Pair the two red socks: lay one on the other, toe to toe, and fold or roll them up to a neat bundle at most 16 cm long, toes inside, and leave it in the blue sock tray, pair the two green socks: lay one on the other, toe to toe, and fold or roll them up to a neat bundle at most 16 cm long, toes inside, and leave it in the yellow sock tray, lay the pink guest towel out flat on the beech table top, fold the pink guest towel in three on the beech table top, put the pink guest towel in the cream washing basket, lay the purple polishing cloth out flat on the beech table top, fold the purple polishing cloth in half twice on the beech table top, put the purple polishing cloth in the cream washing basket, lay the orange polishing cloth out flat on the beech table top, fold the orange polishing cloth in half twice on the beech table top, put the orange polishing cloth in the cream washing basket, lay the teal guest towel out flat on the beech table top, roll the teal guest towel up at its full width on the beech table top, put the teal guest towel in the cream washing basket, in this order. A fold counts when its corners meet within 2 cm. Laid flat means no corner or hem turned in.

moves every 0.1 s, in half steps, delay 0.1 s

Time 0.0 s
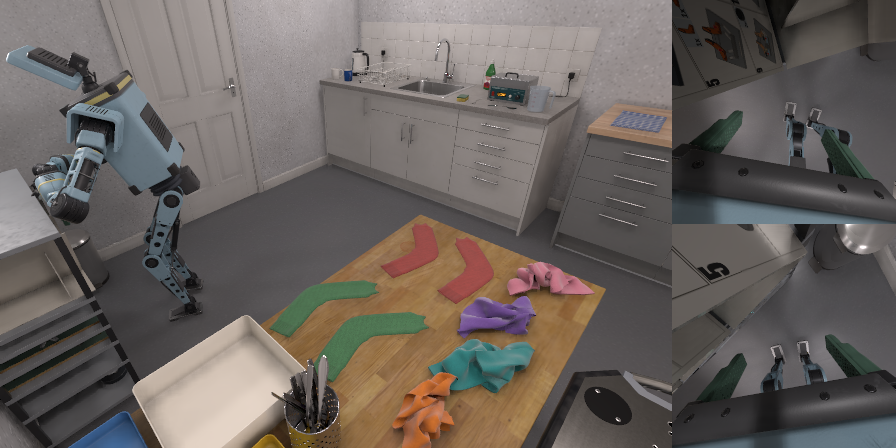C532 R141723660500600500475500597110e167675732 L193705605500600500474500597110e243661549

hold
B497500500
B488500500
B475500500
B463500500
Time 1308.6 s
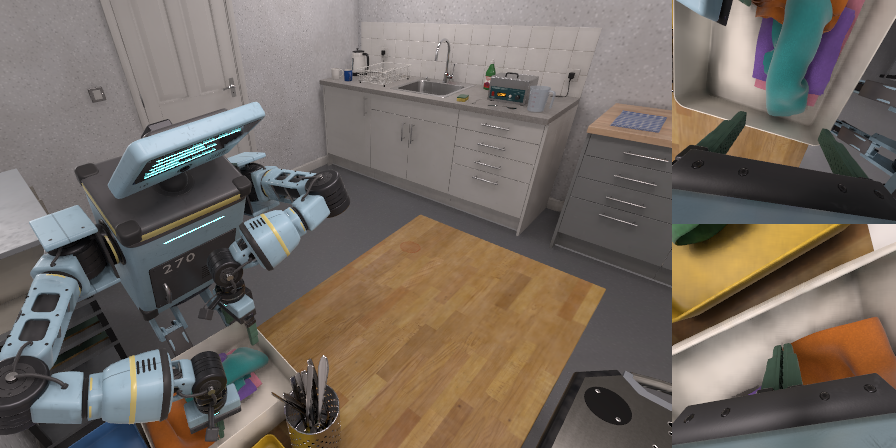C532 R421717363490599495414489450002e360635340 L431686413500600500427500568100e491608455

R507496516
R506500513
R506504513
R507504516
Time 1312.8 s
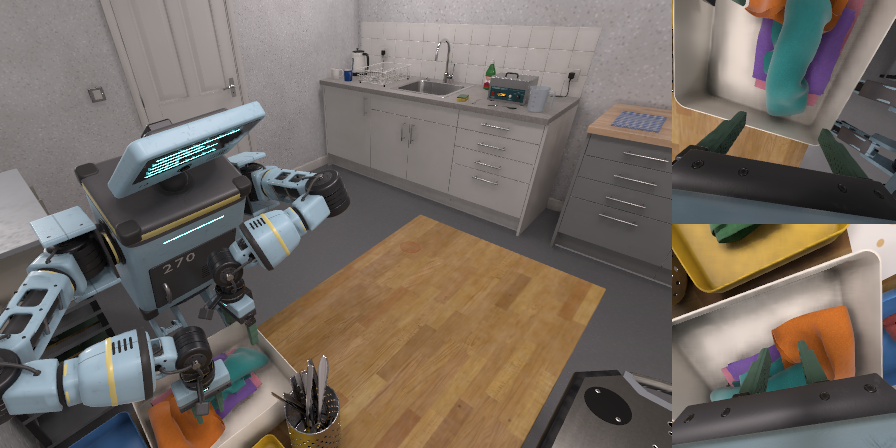C532 R419700367497600497420496440040e353628338 L431686413500600500427500568100e491607455

R472466496510472487500
R472468496510472487500
R472472496509474489504
R477476496508478491500
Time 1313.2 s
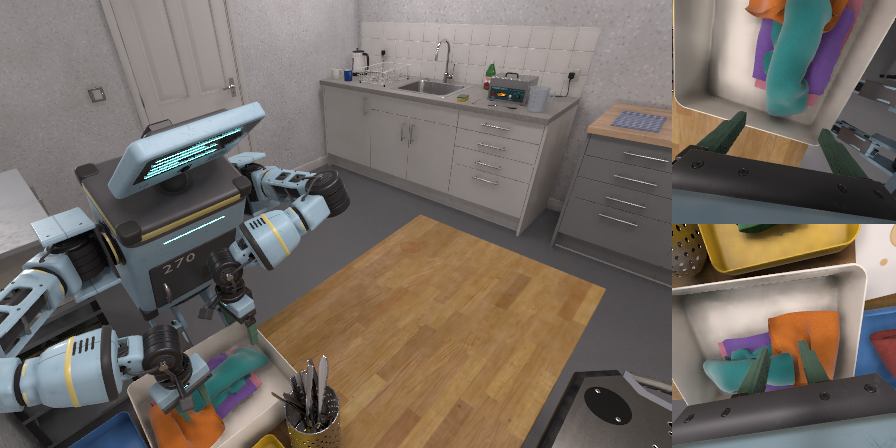C532 R413693366506600505434508425044e340625337 L431686413500600500427500568100e491608455

R481480496507482492500
R489488498505490496500
hold
hold
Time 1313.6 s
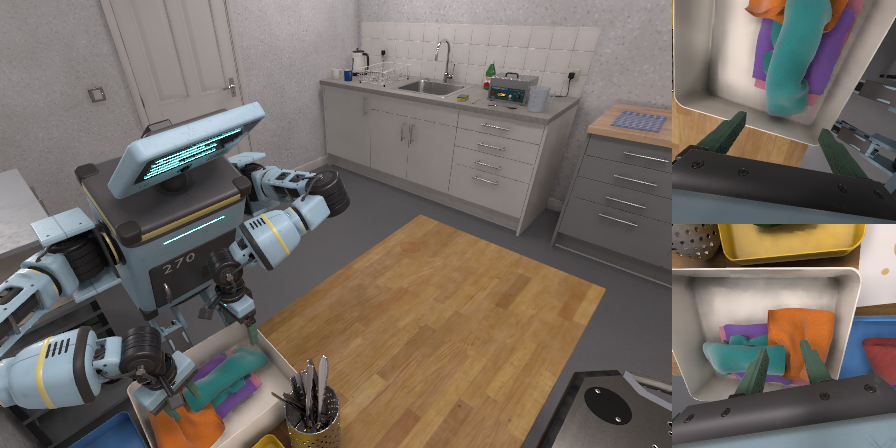C532 R409690365510599510443514419044e331624338 L431686413500600500427500568100e491608455

hold
B500502500
B499509500
R502500501 B499517500
B499524500
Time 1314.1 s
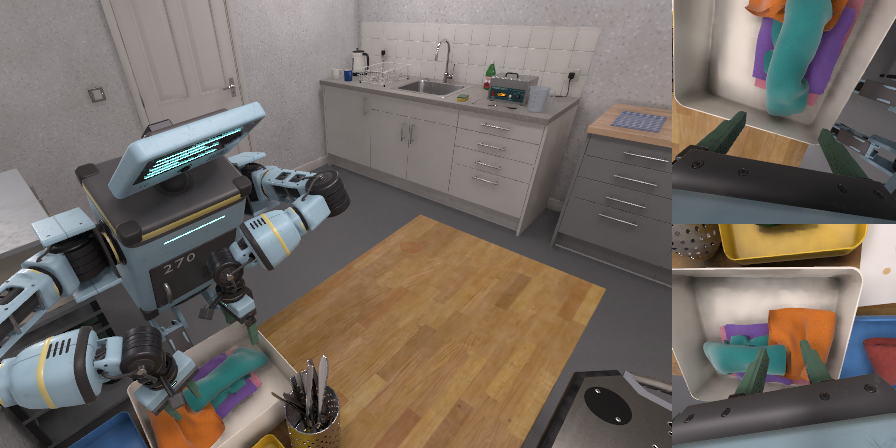C532 R410690366510599510443514419044e332624339 L431686414500600500427500568100e492608456

B499526500
B498524500
B498517500
B499508500
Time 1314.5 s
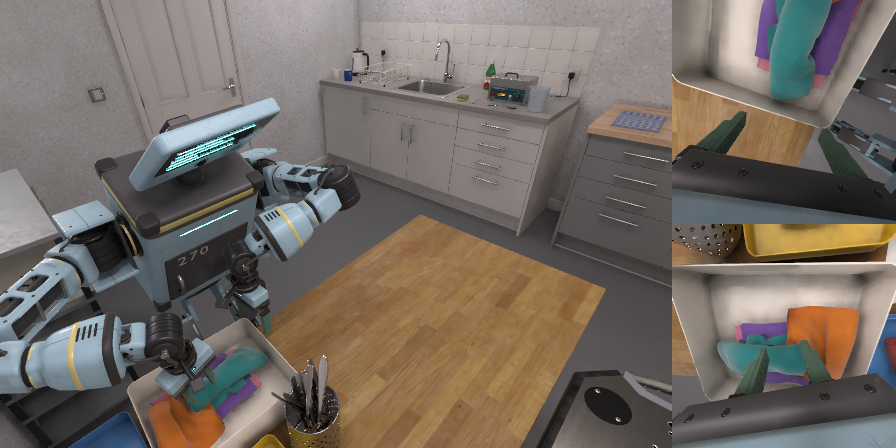C532 R418690374510599510443514419044e339624346 L439686422500600500427500568100e499608464

hold
hold
hold
hold
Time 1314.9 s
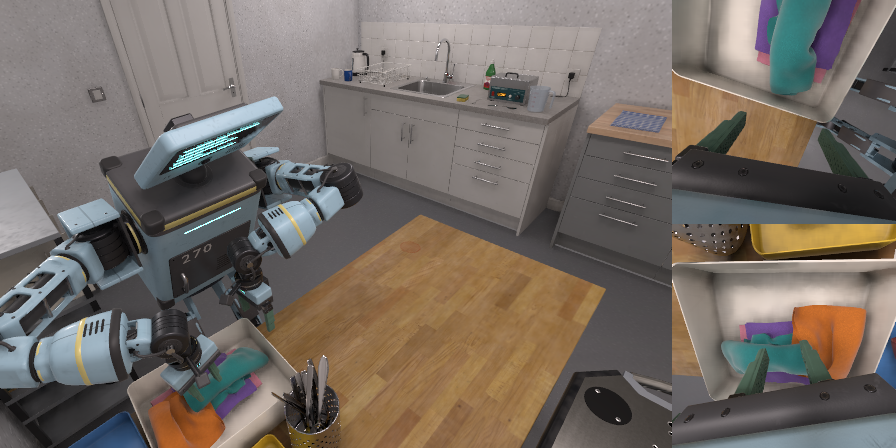C532 R418690376510599510443514419044e340624348 L440686424500600500427500568100e500608466

hold
hold
hold
R497500498499490497500
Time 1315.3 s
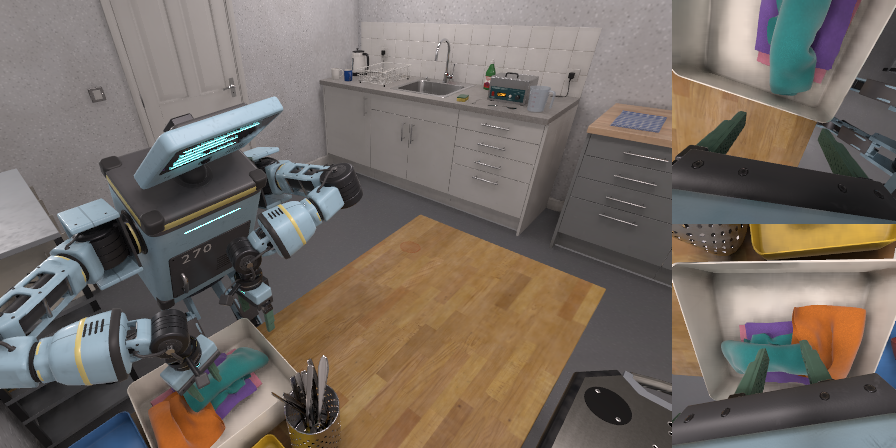C532 R418690376510599510443514419044e340624348 L440686424500600500427500568100e500608466

R493500496501482494505
R489500496502478492500
R489502496500478493497
R491502495500476493500
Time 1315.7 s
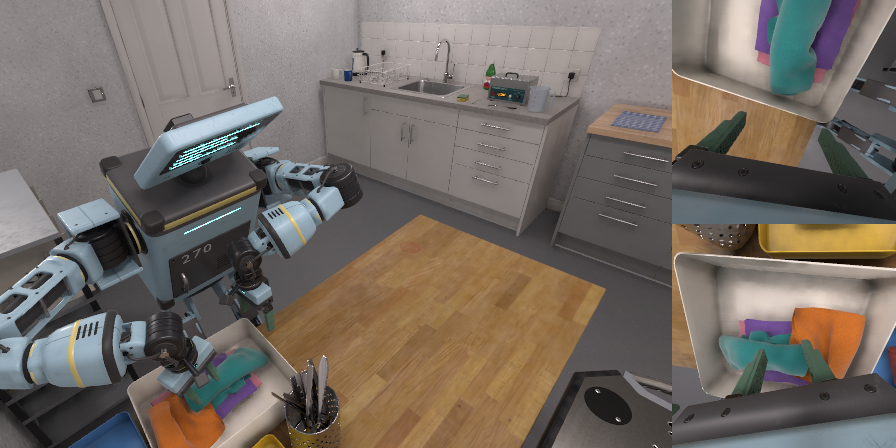C532 R417690375513599512453516413049e336625349 L440686424500600500427500568100e500608466

R491500495500476493500
R489500496500478493500
R489500496500478493500
R490500497502478492500
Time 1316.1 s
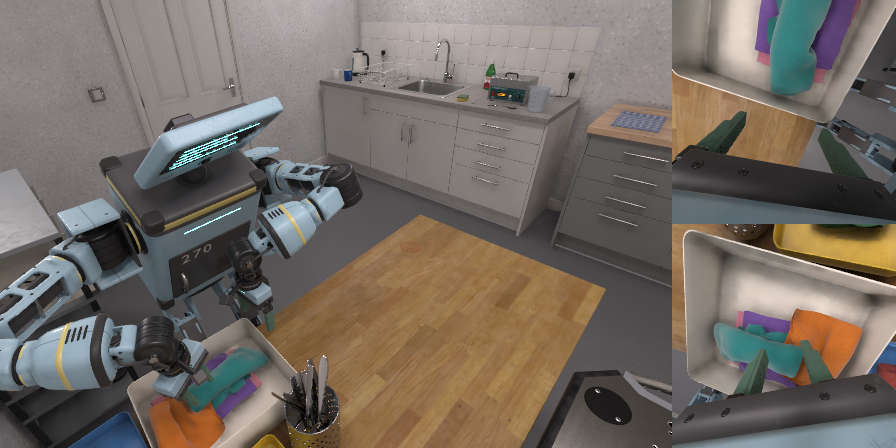C532 R415690374516598513469518407046e332625350 L440686424500600500427500568100e500608466

R490500497502478492503
R490502497500478493500
R489500496500478493500
R489500496500476493500
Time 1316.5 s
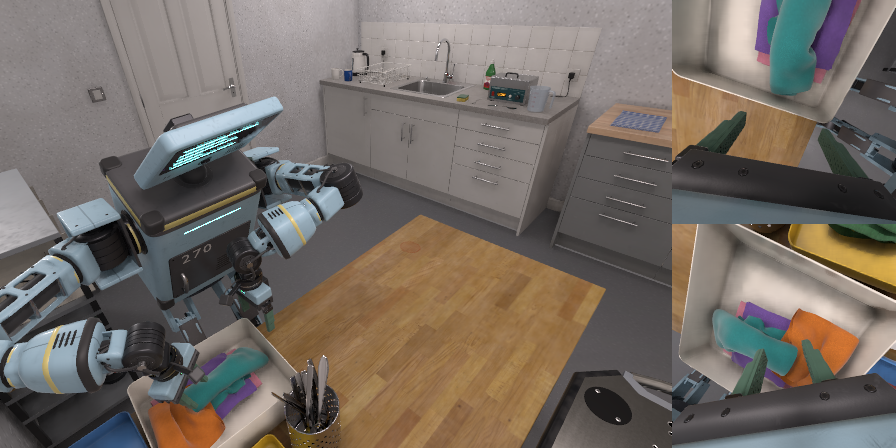C532 R413690373519597517486520403049e327626351 L440686424500600500427500568100e500608466

R490500494501476494500
R490500497501478494500
R490500497500478493505
R489500496501478491500
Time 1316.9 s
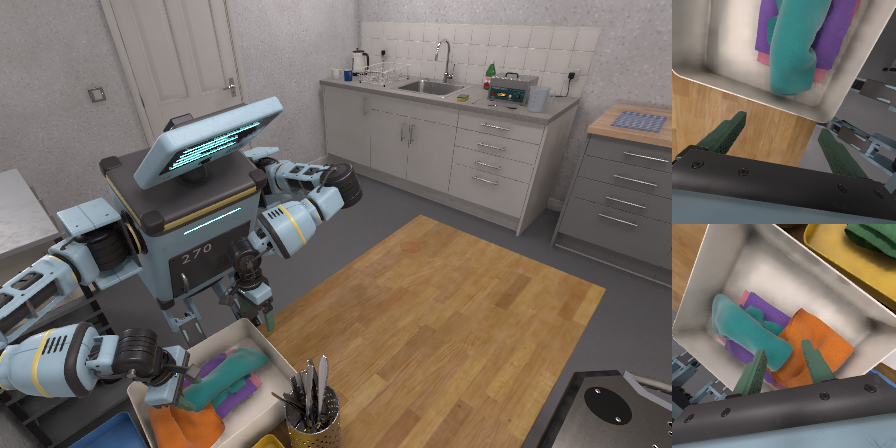C532 R410690372520596521504520402049e324627352 L440686424500600500427500568100e500608466

R489500496501478491500
R489502496500478493500
R488502497501478494500
R490504497502478489500
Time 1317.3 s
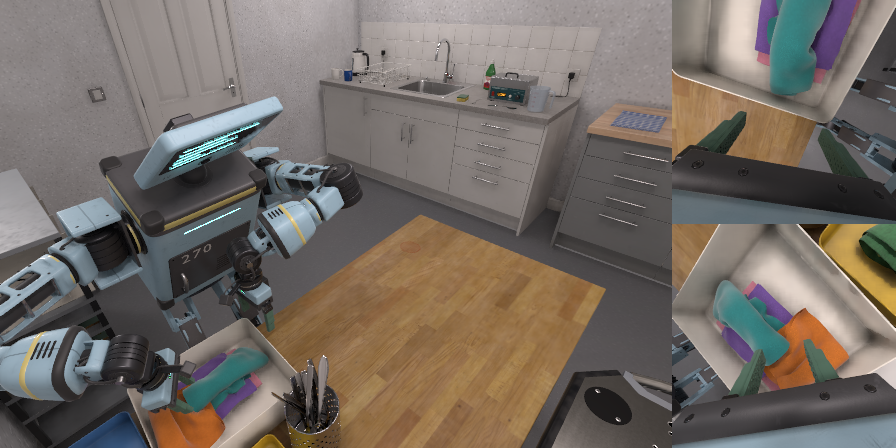C532 R408690372522594524522519404054e320627353 L440686424500600500427500568100e500608466

R493506496504480486500
R492508498503478483500
R491510499503474479504
R492508498504476481500
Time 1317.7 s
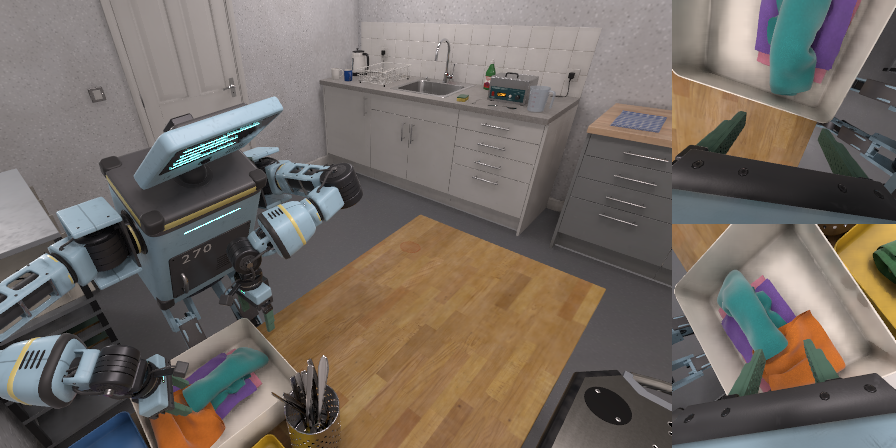C532 R406691371527591530539518410054e316628355 L440686424500600500427500568100e500608466

R494508499504480486500
R495506497504484486500
R494506499504484486500
R492506498503484488500
